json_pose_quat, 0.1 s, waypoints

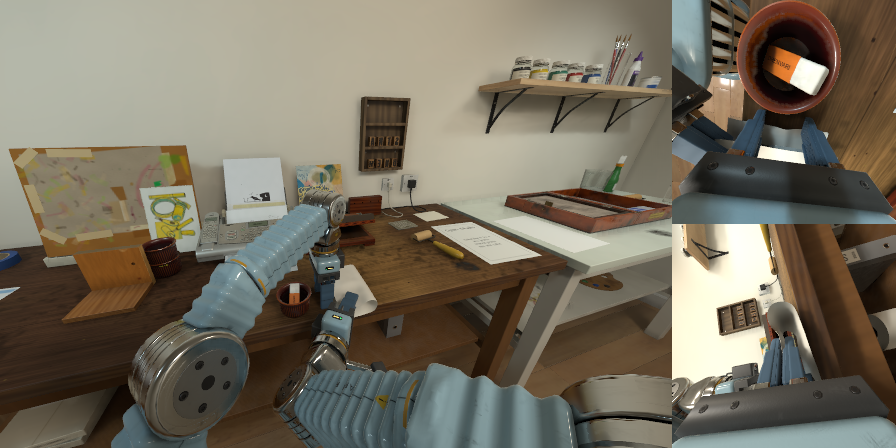R 432 -174 29, 81 -59 -5, 0 8 -100, 6. L 487 -123 13, 0 3 -100, 100 2 0, 52. Camera 60 -27 390, 88 -26 -40, -29 -96 0
{"right": {"position": [0.432, -0.174, 0.029], "rotation": [0.333, -0.308, 0.655, -0.605], "gripper": 0.006}, "left": {"position": [0.487, -0.123, 0.013], "rotation": [0.010, -0.699, -0.715, -0.011], "gripper": 0.052}}

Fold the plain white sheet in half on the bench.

{"right": {"position": [0.431, -0.158, 0.016], "rotation": [0.326, -0.320, 0.637, -0.621], "gripper": 0.003}, "left": {"position": [0.488, -0.122, 0.011], "rotation": [0.012, -0.700, -0.714, -0.012], "gripper": 0.051}}
